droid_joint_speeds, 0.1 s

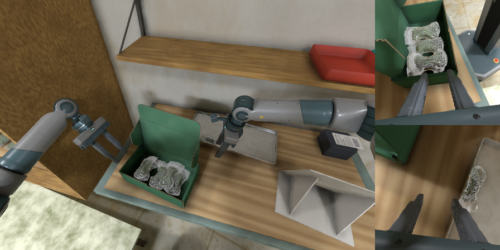R joints 79 39 -99 107 -103 66 -10, 580 -142 921, 7 18 -98, 98 -18 4, 59. L joints 34 46 -29 94 96 -101 -82, 522 280 952, -25 -59 -76, -92 40 -1, 40. Torso joints 813. Base. Head 0 46. Camera 137 0 1539, 69 0 -72, 0 -100 0

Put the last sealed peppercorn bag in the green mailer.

[-0.07, -0.29, 0.09, -0.73, 0.27, -0.10, -0.22, 0.54, 0.00, 0.00, 0.00, 0.00, 0.00, 0.00, 0.01, 0.68, -0.003, 0.000, 0.000, 0.00, 0.00, 0.00]
